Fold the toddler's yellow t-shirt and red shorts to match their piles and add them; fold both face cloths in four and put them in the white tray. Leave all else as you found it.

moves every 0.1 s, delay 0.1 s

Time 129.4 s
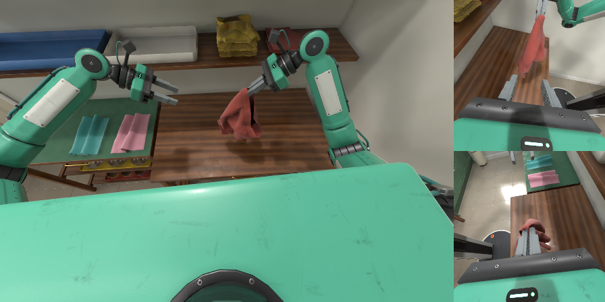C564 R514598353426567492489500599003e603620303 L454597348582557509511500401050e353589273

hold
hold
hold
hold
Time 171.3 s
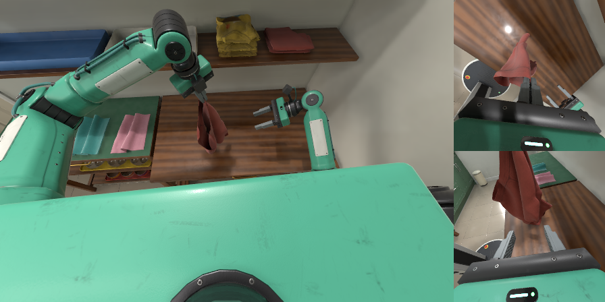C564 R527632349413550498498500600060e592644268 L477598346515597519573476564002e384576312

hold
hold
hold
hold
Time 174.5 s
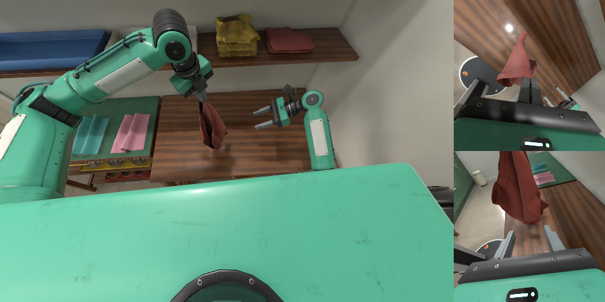C564 R527632349413550498498500600060e592644268 L477598346515597519573476564002e385576312

hold
hold
hold
hold
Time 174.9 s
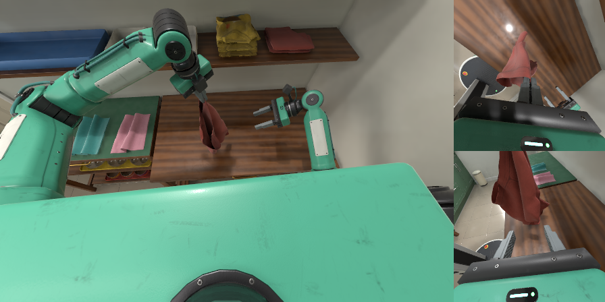C564 R527632349413550498498500600060e592644268 L477598346515597519573476564002e385576312

hold
hold
hold
hold
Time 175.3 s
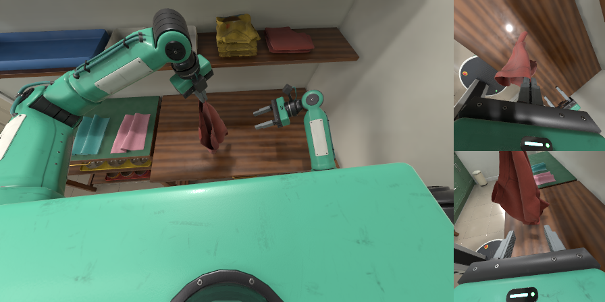C564 R527632349413550498498500600060e592644268 L477598346515597519573476564002e385576312

hold
hold
hold
hold
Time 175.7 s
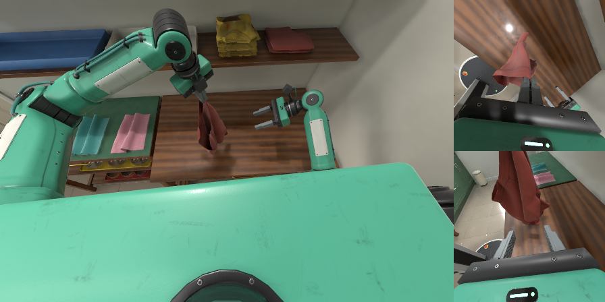C564 R527632349413550498498500600060e592644268 L477598346515597519573476564002e385576312

hold
hold
hold
hold
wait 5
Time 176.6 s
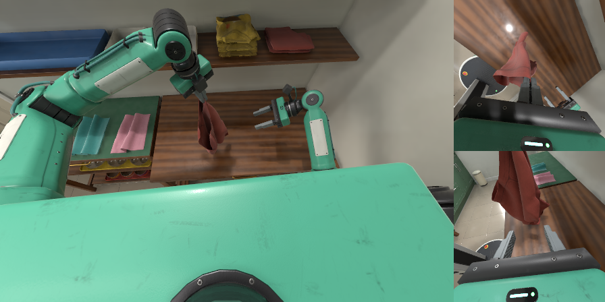C564 R527632349413550498498500600060e592644268 L477598346515597519573476564002e385576312

hold
hold
hold
hold
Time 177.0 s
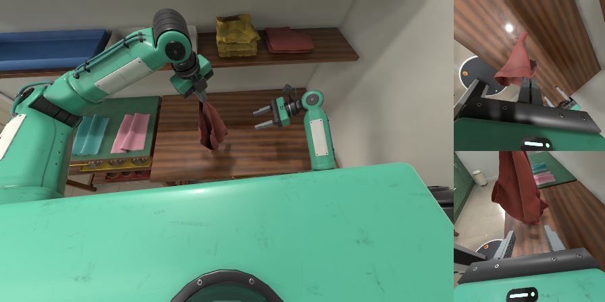C564 R527632349413550498498500600060e592644268 L477598346515597519573476564002e385576312

hold
hold
hold
R493494489500505498505
R486490479499510495504e493506482
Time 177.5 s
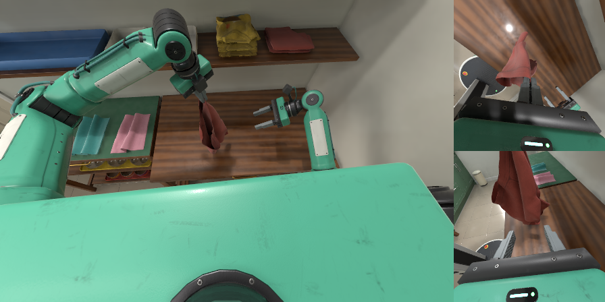C564 R526632348414551500500500600063e592645266 L477598346515597519573476564002e385576312

R483488473499512494500e492507479
R484489474499511495500e493506481
R484492476499511495500e492506483
R484493477498512495503
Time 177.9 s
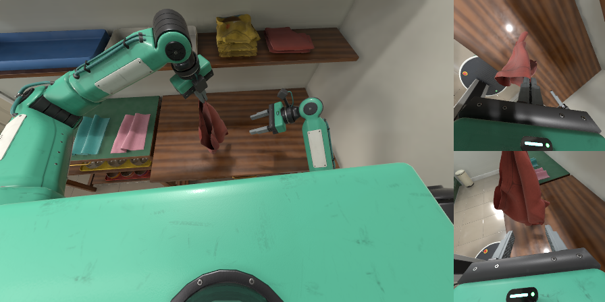C564 R519628338420558514518501598064e589648257 L477598346515597519573476564002e385576312

R484494478498512495500
R484494478499511495500
R485495480499511494500
R484496482499511494503
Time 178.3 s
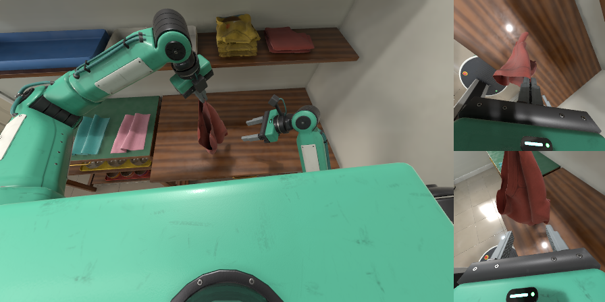C564 R513625329428564526535501594067e585650251 L477598346515597519573476564002e385576312

R484498485499511495500
R484499487498512495500e477505495
R484500489498512496500e474505496
R483500491498512497500e474505496
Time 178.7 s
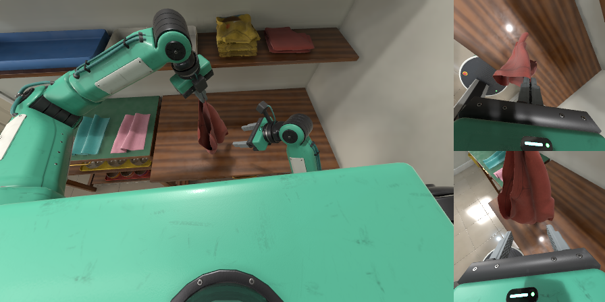C564 R507625324437569535549500587070e576652248 L477598346515597519573476564002e385576312

R484500491497511497500e475504497
R485500491497512497500
R485501491497512497500
R484502491497512497500
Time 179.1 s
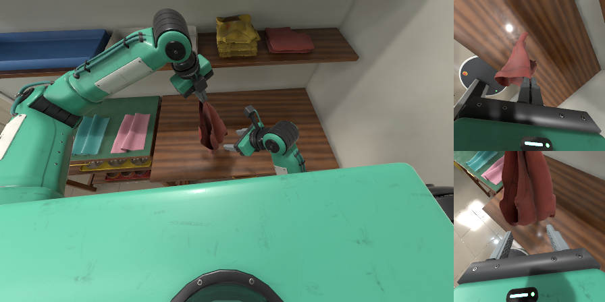C564 R500626321447574543563501577070e565653246 L477599346515597519573476564002e385576312

R483502491497512497500
R484503492498512497500
R485504493498512497500
R485505494497512497500
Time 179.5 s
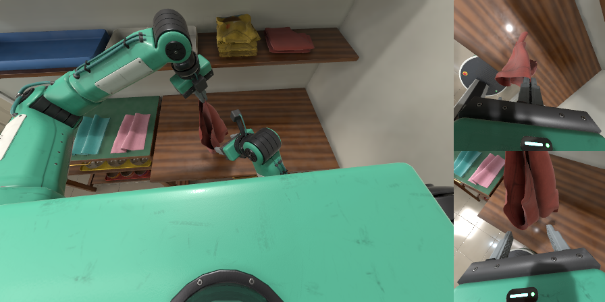C564 R493627318459577548576500565070e555653244 L477599346515597519573476564002e385576312

R484506495497512498500
R485506496498511498500
R491504497
R498501498499502499500
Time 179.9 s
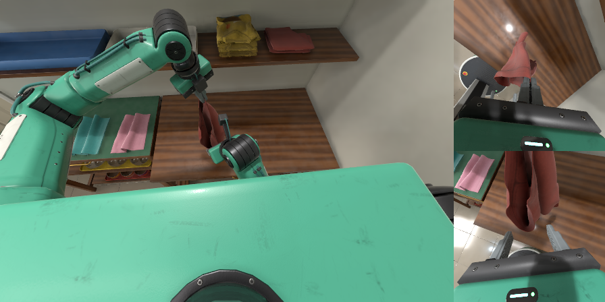C564 R487630316470580551586500551070e548653241 L477599346515597519573476564002e385576312

hold
hold
hold
hold
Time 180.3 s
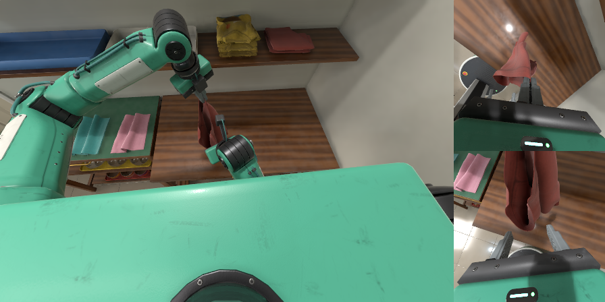C564 R487630316471581551586500551070e547653242 L477599346515597519573476564002e385576312

hold
R501500500
hold
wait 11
R498507503
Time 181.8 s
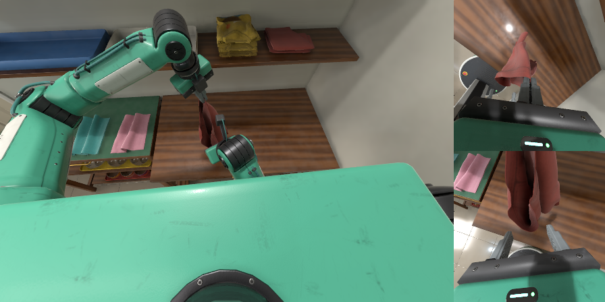C564 R487630317470581551586500551070e547653242 L477599346515597519573476564002e385576312

R495514506500500500503
R494516508
R494515508500500500497
R495513507
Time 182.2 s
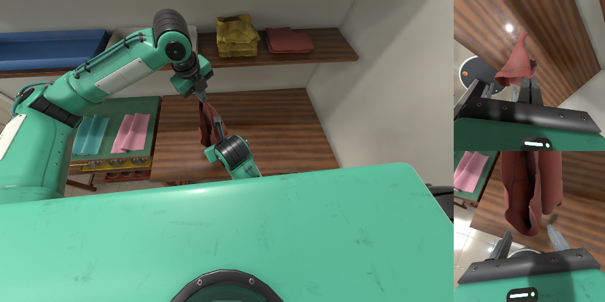C564 R484637320471581551586499551067e548653241 L477599346515597519573476564002e385576312

R495511506
R496507504
R498504503501500501500
hold
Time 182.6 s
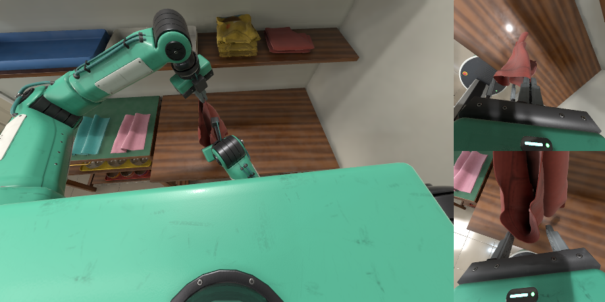C564 R482640322470581551586500551067e549653241 L477599346515597519573476564002e385576312

hold
R500499499
R500499499500500500488
hold
hold
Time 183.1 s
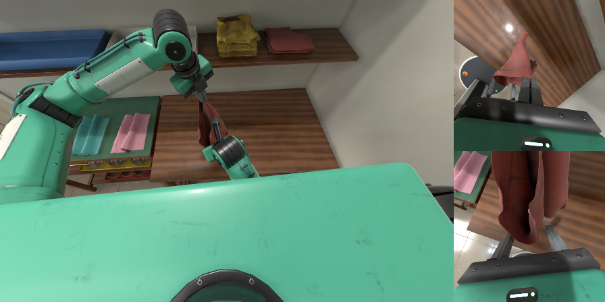C564 R482640322470581551586500551055e549653241 L477599346515597519573476564002e385576312

hold
R501499499500500500489
hold
hold
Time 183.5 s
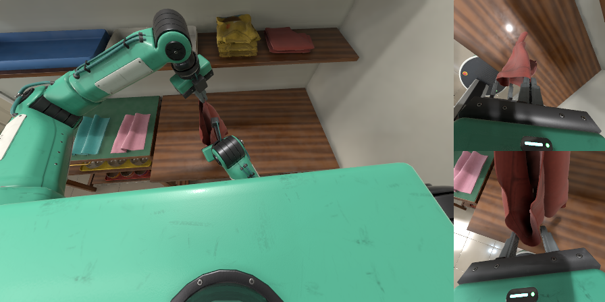C564 R482640322470581551586500551044e549653241 L477599346515597519573476564002e385576312

hold
R501500499500500500490
hold
R501499499500500500497
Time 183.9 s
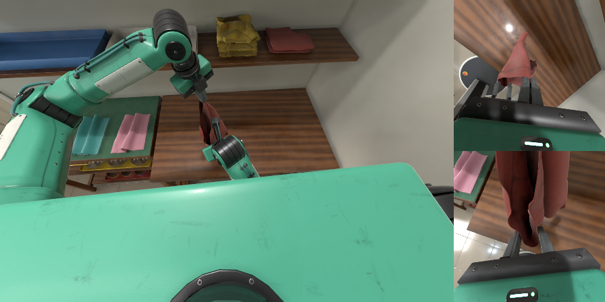C564 R482641322470581551586500551034e549653241 L477599346515597519573476564002e385576312

R500499499
hold
hold
R501499499500500500490
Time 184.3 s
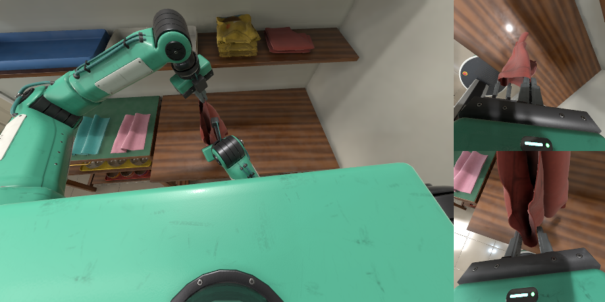C564 R482640322470581551586500551031e549653241 L477599346515597519573476564002e385576312

hold
hold
hold
R501499499500500500490
hold
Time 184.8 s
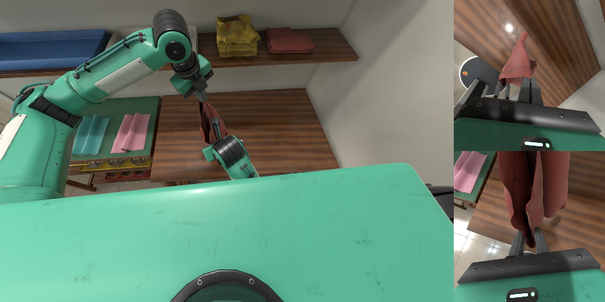C564 R482640322470581551586500551012e549653241 L477599346515597519573476564002e385576312

hold
hold
R500500499501500500495
R500500499501500500495
hold
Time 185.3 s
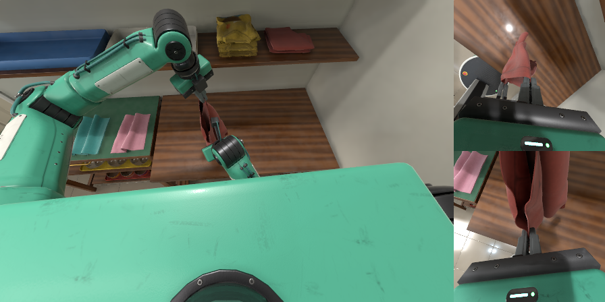C564 R482641322471581551586499551004e549653241 L477599346515597519573476564002e385576312

R501499499
hold
hold
hold
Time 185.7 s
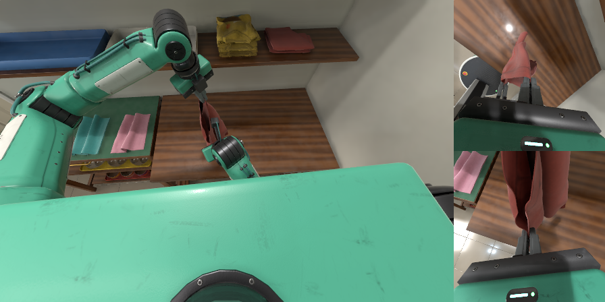C564 R482641322471581551586499551004e549653241 L477599346515597519573476564002e385576312

hold
hold
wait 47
R514493501501495496500 L495501498502495499500
R527486503501490491500 L489502497503490499500
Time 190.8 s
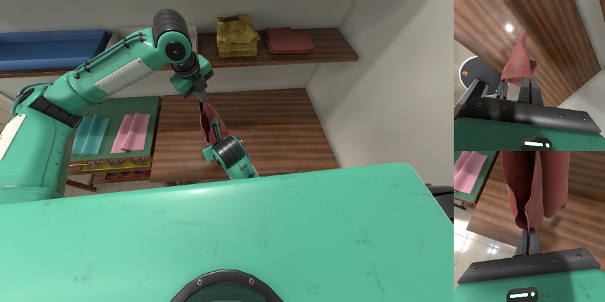C564 R483640322471581551586499551004e551653242 L477599346515597519573476564002e384577312

R532484504502487489500 L487503496503489499500
R529484504502487490500 L488503497503489499500
R527485505502487489500 L489504497503489499500
R525485505502487489500 L489503497503489499500
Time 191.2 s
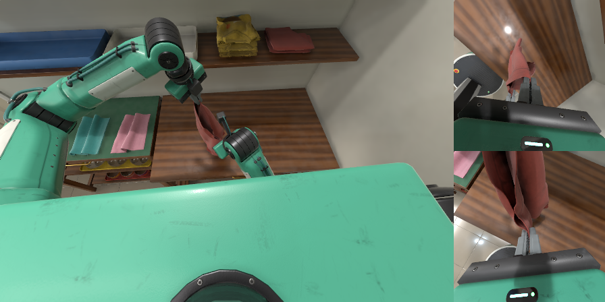C564 R495634324474583548574485566003e559653254 L471600345513596526561472574002e379578308

R523486506502488489500 L489503496504489499500
R520485506502488490500e520492536 L490503496504489499500
R515485505502488490500e549479563 L491504496503489499500
R513486504502488490500e569461582 L493504497503490499500
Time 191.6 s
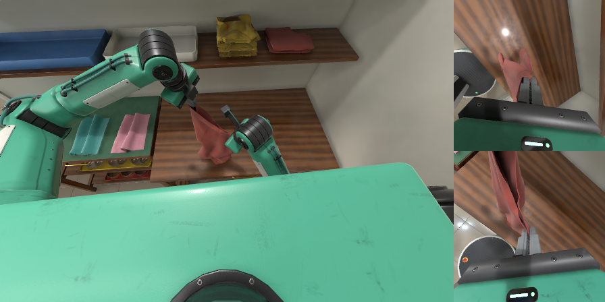C564 R504627328479586547555471578004e571648272 L466602344510594533546466582002e376580305

R514487505501489490500e562453576 L494505496503490499500
R512487505501488490500e542455559 L493505494503489499500
R508487505501488490500e528460547 L492504492503489500500
R507486505501487489500e521462539 L492504491503489500500
